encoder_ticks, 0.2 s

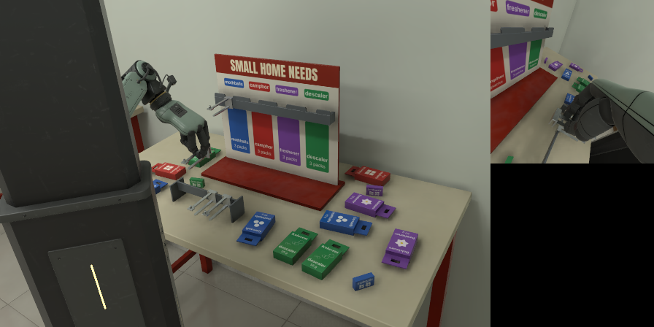R joints 21 -10 111 -38 -107 109, 322 -234 952, 11 -11 -99, -71 -70 0, 3, tips 19 43 149, 31 65 151, 8 66 150, -13 52 68. Torso joints 843. Base. Camera -857 -204 1522, 87 -12 -47, -18 -98 -9
2283,1937,3306,1610,836,3283,3,19,43,149,31,65,151,8,66,150,-13,52,68,843,0,0,2048

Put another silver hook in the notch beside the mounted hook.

2316,1962,3331,1593,829,3230,0,21,56,145,29,58,148,8,61,148,-13,52,68,843,0,0,2048
